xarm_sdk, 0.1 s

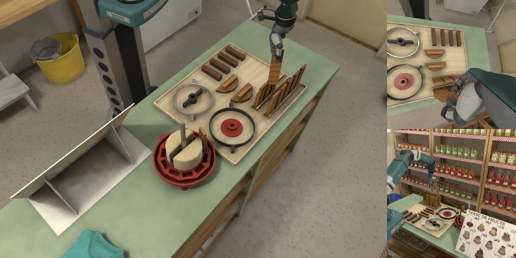R 706 -62 265, 35 -54 -76, -30 71 -64, 8, tips 18 31 106, 18 61 107, 6 45 63. Base. Camera 825 -882 992, -27 49 -83, 88 48 0
arm.set_servo_cartesian([705.6, -61.7, 265.3, -140.1, 5.1, -152.9])
arm.set_gripper_position(70)
arm.move_thumb(18.0, 30.5, 106.1)
arm.move_index(18.0, 61.4, 107.4)
arm.move_middle(6.2, 45.3, 62.8)
base.move(0.0, 0.0, 0.0)

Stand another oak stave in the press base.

arm.set_servo_cartesian([700.9, -128.4, 257.6, -140.5, 7.6, -170.4])
arm.set_gripper_position(0)
arm.move_thumb(17.3, 33.3, 104.7)
arm.move_index(18.7, 58.0, 105.3)
arm.move_middle(6.2, 45.0, 62.6)
base.move(0.2, 0.0, 0.0)
